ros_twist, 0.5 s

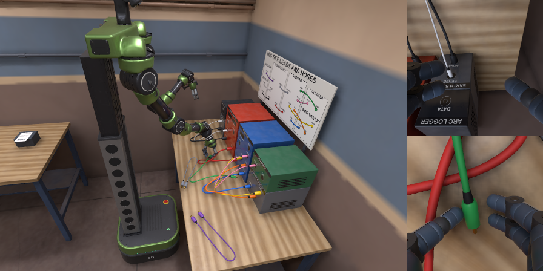R 501 66 23, -2 -3 -100, -77 64 0, 25, tips 0 -21 145, 12 21 147, -12 21 147. L 480 494 309, 34 -7 -94, 20 98 0, 60, tips 0 39 137, 12 -38 138, -12 -38 138. Base. Camera 145 -1143 1061, 20 80 -56, 98 -21 4

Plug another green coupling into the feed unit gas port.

right_twist: {linear: {x: 0.000, y: -0.001, z: -0.008}, angular: {x: 0.00, y: 0.00, z: 0.00}}
right_gripper: {position: 0.029}
right_thumb: {thumb_x: 0.000, thumb_y: -0.003, thumb_z: 0.000}
right_index: {index_x: 0.000, index_y: 0.000, index_z: 0.000}
right_middle: {middle_x: 0.000, middle_y: 0.000, middle_z: 0.000}
left_twist: {linear: {x: 0.000, y: 0.000, z: 0.000}, angular: {x: 0.00, y: 0.00, z: 0.00}}
left_gripper: {position: 0.060}
left_thumb: {thumb_x: 0.000, thumb_y: 0.000, thumb_z: 0.000}
left_index: {index_x: 0.000, index_y: 0.000, index_z: 0.000}
left_middle: {middle_x: 0.000, middle_y: 0.000, middle_z: 0.000}
cmd_vel: {linear: {x: 0.000, y: 0.000}, angular: {z: 0.000}}
